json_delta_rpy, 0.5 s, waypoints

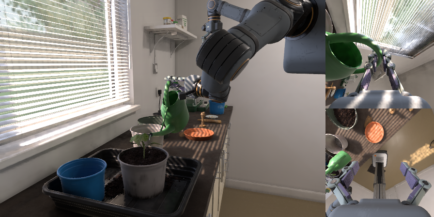R 625 15 497, 0 0 -100, 0 -100 0, 106. L 438 379 356, 92 38 12, -22 24 94, 13. Camera -396 807 425, 89 -42 -19, -43 -90 -1

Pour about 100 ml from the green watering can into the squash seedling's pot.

{"right": {"position": {"x": -0.3, "y": -0.2, "z": 0.1}, "rotation": {"roll": 0.1, "pitch": -0.1, "yaw": 0.0}}, "left": {"position": {"x": -0.3, "y": 0.0, "z": 1.0}, "rotation": {"roll": -0.2, "pitch": -0.3, "yaw": 0.0}, "grip": 0.00}}
